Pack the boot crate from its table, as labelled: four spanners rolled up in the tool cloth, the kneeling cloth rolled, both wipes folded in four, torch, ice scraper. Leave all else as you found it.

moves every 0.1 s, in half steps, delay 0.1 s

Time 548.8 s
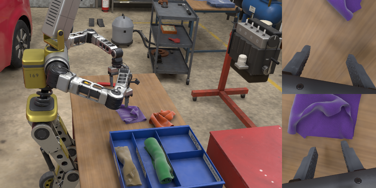C529 R490757674503599511560507420045e480703596 L478752725505600493416500446070e426691781

R473538540497524498497 L496492546495508496500
R476542539497524498500 L494492545495508496500
R476544539495524496497 L492494544495506496500
R476546539495524496500 L494494545494506495500
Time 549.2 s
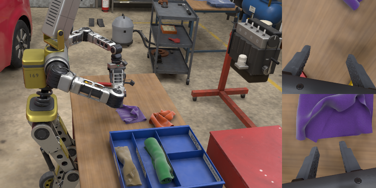C529 R484765683508599507545503411039e480708607 L477750735507599488413500450070e417691786

R478542536497522498500 L495494544495506496500
R486526522498514499500 L497498528497504498500
R495510506 L498500509
hold
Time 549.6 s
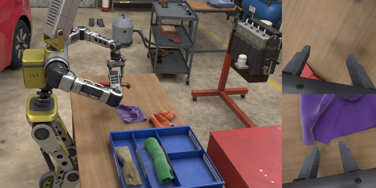C529 R480773690510599503531499405036e478713617 L476749743509598485411501454070e410691789

hold
R497504500500500500503
R494510501502498501497
R494514501
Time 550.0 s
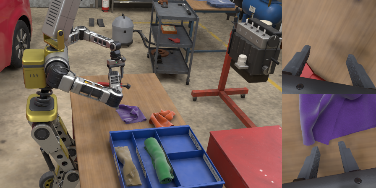C529 R480773690511599503530500405039e478714617 L476749743509598484411501454070e410691789

R494516501
R493516500
R493516500500498500500
R494514501
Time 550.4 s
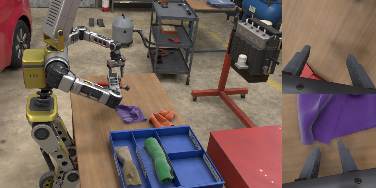C529 R478777690510599504531500405033e477716617 L476749743509598484411501454070e410691789

R497514500500500500497
R500516500500500500500
R502516501
R502510501
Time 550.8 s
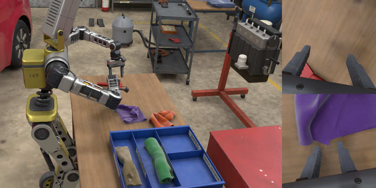C529 R478780690510599504532500405030e476717617 L476749743509598484411501454070e410691789

hold
hold
R500500500500500500492
hold
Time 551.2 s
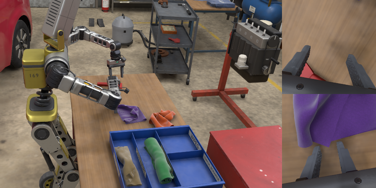C529 R478781690510599504532500405030e476718617 L476749743509598484411501454070e410691789

R500500500500500500492
hold
R500500500500500500494
hold
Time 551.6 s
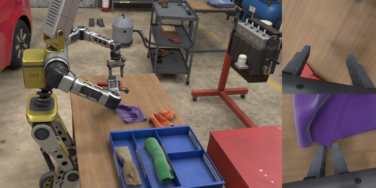C529 R478781690510599504532500405014e476718617 L476749743509598484411501454070e410691789

R500500500500500500497
hold
R500500500500500500508
hold
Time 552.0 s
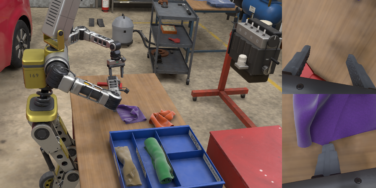C529 R478781690510599504532500405000e476718617 L476749743509598484411501454070e410691789

hold
hold
R500500500500500500494
hold
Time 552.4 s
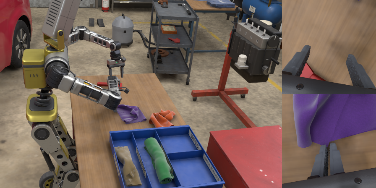C529 R478781690510599504532500405001e476718617 L476749743509598484411501454070e410691789

hold
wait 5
R496494502500500500514
R492486504500500500521
R491484506500498500500
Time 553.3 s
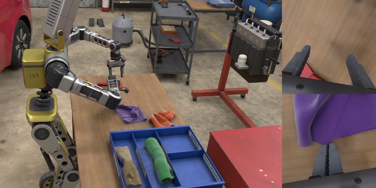C529 R477780691510599504532500405018e476718617 L476749743509598484411501454070e410691789

R494486505500496500512e505488506
R495484506500494500500
R497482508500494500511
R496482509500494500500
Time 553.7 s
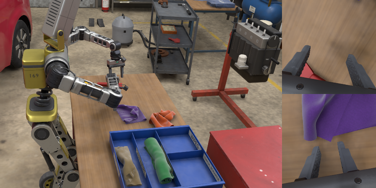C529 R476777692510599504535500406044e477715618 L476749743509598484411501454070e410691789

R494486508500494500500
R496492505
R500498503500498500500
hold
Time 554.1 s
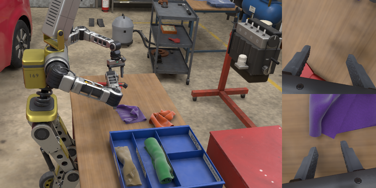C529 R475775693510599504538500408044e477714619 L476749743509598484411501454070e410691789

R500500500
R500500500500500500486
R502504501498502503500
R505510504497504508485
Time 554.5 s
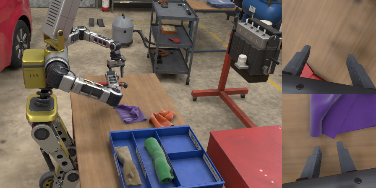C529 R475775693510599504539500408030e477714620 L476749743509598484411501454070e410691789

R504512505496504509500
R504512505496502509492
R505512504496502509500
R505512504497504508495
